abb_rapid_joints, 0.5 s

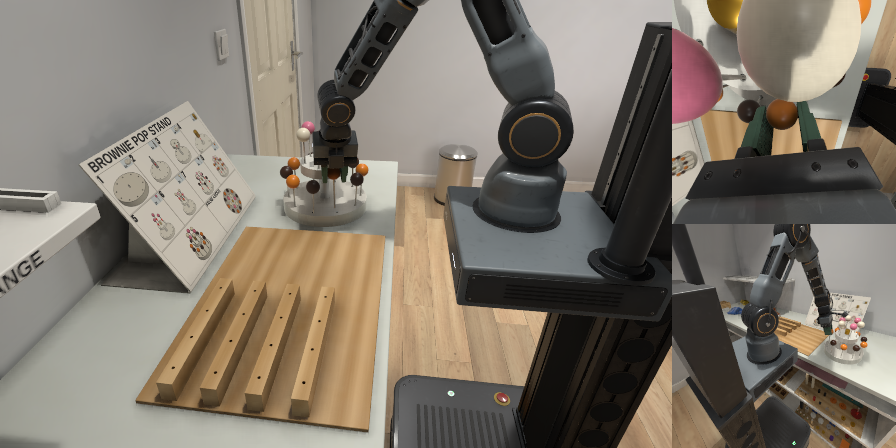R joints 14 24 124 -35 28 93, 433 -149 136, 8 -30 -95, -97 -23 -1, 32. Torso joints 593. Base. Camera 295 760 539, 13 -85 -50, -99 -14 -1
MoveAbsJ [14.5,23.6,123.8,-35.5,28.0,93.4], vmax, fine, tool0;
g_MoveTo 32.4;
Set_torso [592.7];
Set_base [0.0,0.0,0.0];

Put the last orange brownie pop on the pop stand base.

MoveAbsJ [15.3,23.6,125.8,-35.4,24.9,93.4], vmax, fine, tool0;
g_MoveTo 28.2;
